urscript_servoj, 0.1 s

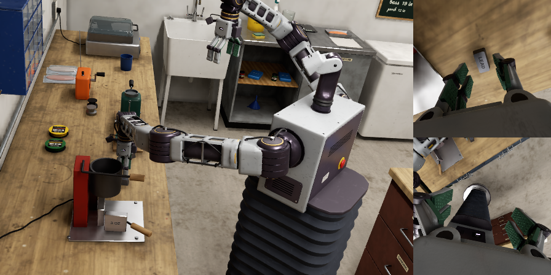R joints 122 17 -74 85 -59 115 -101, 430 14 625, 0 0 -100, 0 -100 0, 112. L joints 80 23 -99 54 90 -74 67, 718 190 71, 0 0 -100, 57 -82 0, 55. Torso joints 509. Camera -470 1454 1231, 47 -74 -49, -79 -59 14
servoj([2.1294, 0.2974, -1.2943, 1.4797, -1.0293, 2.0105, -1.7586]) # right
rq_move(0) # right
servoj([1.3921, 0.4013, -1.7323, 0.9458, 1.5665, -1.2881, 1.1678]) # left
rq_move(131) # left
set_torso([0.509])

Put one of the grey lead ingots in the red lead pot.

servoj([2.1285, 0.2980, -1.2947, 1.4805, -1.0296, 2.0099, -1.7586]) # right
servoj([1.3577, 0.3762, -1.7349, 0.8922, 1.5636, -1.2540, 1.1477]) # left
